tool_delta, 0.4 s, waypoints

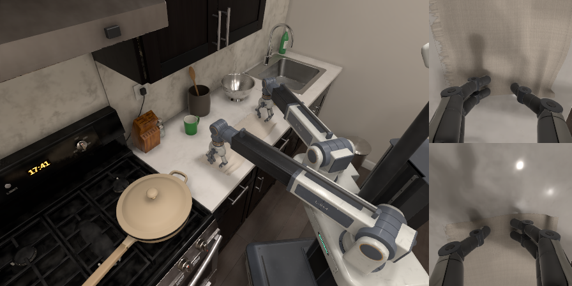R 334 935 1212, 2 100 -2, 77 -3 -63, 33, tips 0 -26 145, 12 24 146, -12 24 146. L 32 934 819, -1 100 2, 78 2 -62, 33, tips 0 25 145, 12 -24 147, -12 -25 146. Camera 952, 2 69 72, 100 -2 0

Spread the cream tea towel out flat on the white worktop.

R500500502500500500502t500499500i500500500m500501500 L501500503500500500501t500500500i500500500m500499500
